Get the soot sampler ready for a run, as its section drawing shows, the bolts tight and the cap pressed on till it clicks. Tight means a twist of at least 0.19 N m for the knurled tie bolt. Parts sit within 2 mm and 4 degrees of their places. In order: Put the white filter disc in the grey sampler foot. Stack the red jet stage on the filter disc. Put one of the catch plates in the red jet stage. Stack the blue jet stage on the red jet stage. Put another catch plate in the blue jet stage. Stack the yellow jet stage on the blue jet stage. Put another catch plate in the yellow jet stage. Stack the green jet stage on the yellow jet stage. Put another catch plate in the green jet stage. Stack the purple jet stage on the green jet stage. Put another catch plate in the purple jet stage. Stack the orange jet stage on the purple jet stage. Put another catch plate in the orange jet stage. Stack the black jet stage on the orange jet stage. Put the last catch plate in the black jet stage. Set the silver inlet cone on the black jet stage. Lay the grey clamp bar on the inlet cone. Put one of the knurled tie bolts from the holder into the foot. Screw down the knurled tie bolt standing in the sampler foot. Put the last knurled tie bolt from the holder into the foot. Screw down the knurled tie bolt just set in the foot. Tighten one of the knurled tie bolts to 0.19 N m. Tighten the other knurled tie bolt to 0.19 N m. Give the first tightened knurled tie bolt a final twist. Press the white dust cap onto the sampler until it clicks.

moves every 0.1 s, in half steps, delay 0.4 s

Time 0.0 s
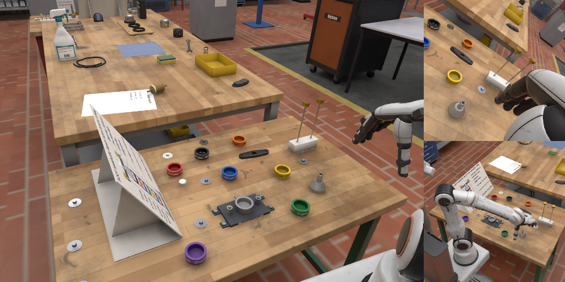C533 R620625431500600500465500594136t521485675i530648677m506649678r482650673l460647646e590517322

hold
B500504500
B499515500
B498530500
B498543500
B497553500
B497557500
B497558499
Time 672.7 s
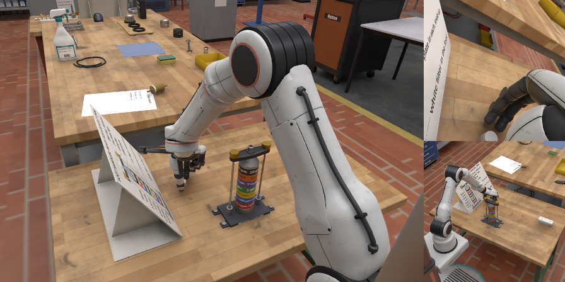C533 R477676458501600500503500600040t521535677i534597678m509597678r486557594l470555585e523538365

Rt500504500i500494500m500494500
Rt500504500i500494500m500494500
Rt500499500i500494500m500499500
Rt500499500i499494500
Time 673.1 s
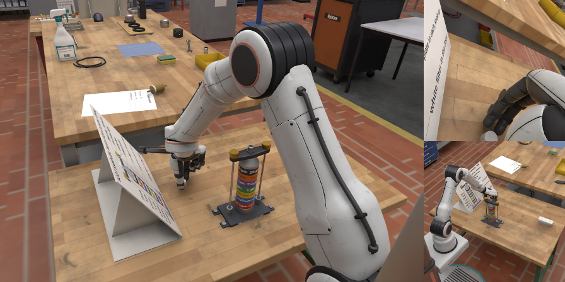C533 R477676458501600500503500600026t521542677i534590678m509590678r486557594l470555585e523538365

Rt500504499i499498499m500497498
Rt501510498i499498499m499494498r500501498l500501498
Rr500500496l501500496
Rt501508498m500496499r500500496l501501496
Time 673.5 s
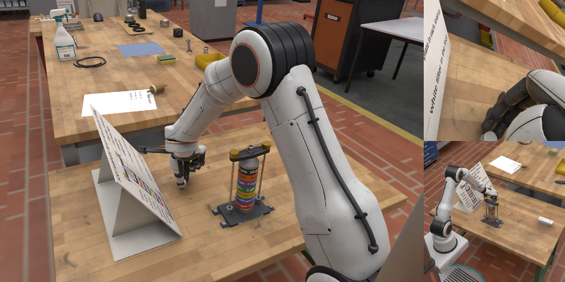C533 R477676458501600500503500600018t521544677i534582679m509585679r486557594l470555585e523538365

R502494499t501509498i499497499r500500496l501501496
R502488499i499496498m500495498r500500496l501501496
R502478499t500509498r500500496
R502466499r500501496l500501497
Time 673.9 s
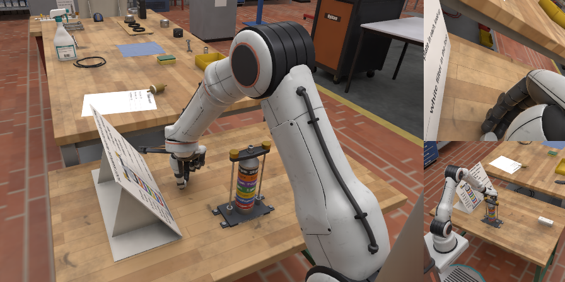C533 R477676458501600500503500600016t521545677i534581678m509584678r486557592l470556583e523538365

R504452498t500510497r500501496l500501497
R504436498
R505424497r499501496l500501497
R509416495t500511497m500494497
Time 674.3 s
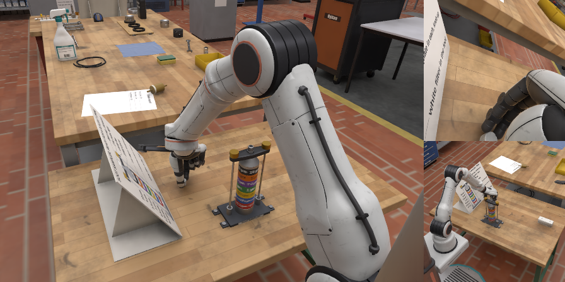C533 R477674458501600500503500600016t522545677i533581678m509584678r486557586l471557578e523537364

R514412492t500512497i499495499m500493497r499502498
R518410492497498499500r500502499l500501499
R520412491r500502499
R521412493500498500500r500502499
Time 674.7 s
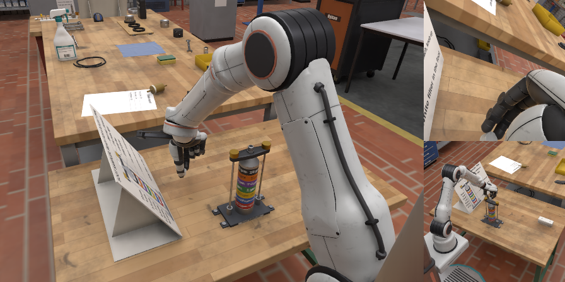C533 R478661457500600500503500600016t521546676i534581678m509584678r486558582l470558575e527532358

R525410491500496500500
R526414490
R532416487497496499500
R539420479497494499500
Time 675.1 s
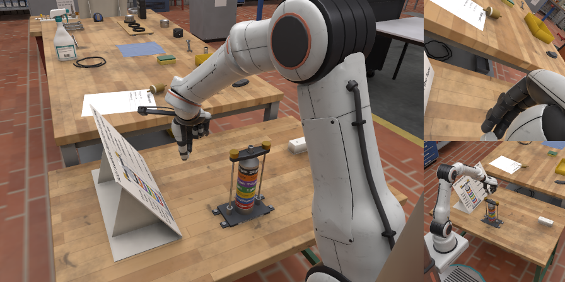C533 R481642456500600500502500600015t521546677i533581678m509584678r486560580l469559573e534525349

R550428470500490500500
R559436463500488500500
R565444460498488501500
R565448460497488499500
